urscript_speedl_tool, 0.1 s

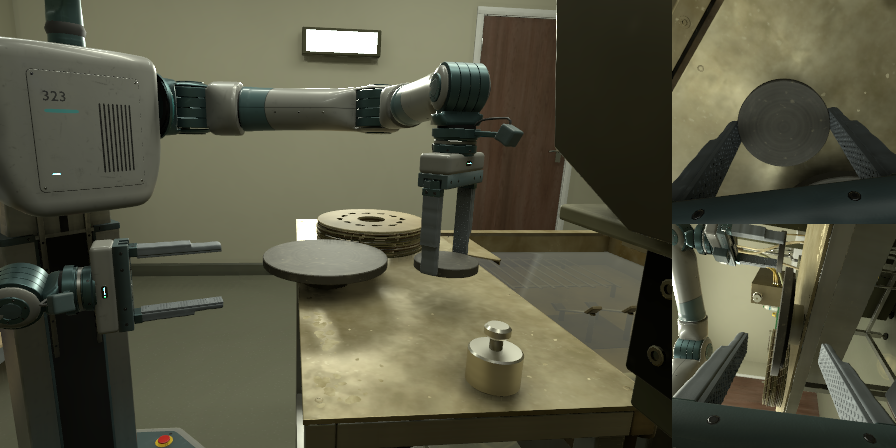R -187 235 654, 92 0 38, 0 100 0, 81. L 178 201 661, 0 100 0, -63 0 -77, 99. Camera 272, 1 22 98, 100 -2 0

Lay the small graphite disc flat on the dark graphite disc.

speedl(in_tool([0.000, 0.000, 0.000, 0.00, 0.00, 0.00]), a=5) # right
rq_move(94) # right
speedl(in_tool([-0.101, 0.030, -0.064, 0.00, 0.00, 0.00]), a=5) # left
rq_move(80) # left
